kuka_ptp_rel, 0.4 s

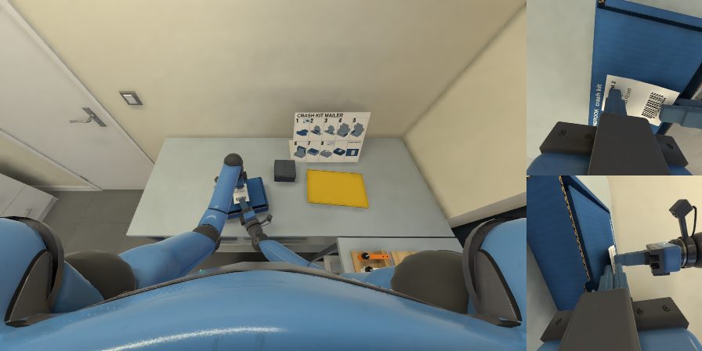R joints -53 -5 73 71 29 -151, 449 103 98, 89 41 -18, 18 4 98, 6. L joints -11 17 78 0 -94 -66, 537 124 92, 2 0 -100, -98 -22 -2, 0. Torso joints 843. Base. Head 0 58. Camera 98 -1 904, 53 0 -85, 0 -100 0

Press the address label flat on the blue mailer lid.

R: PTP_REL {A1 -1.69, A2 -2.25, A3 2.80, A4 2.37, A5 1.33, A6 -2.01}
R: GRIP(8.2)
L: GRIP(0.4)
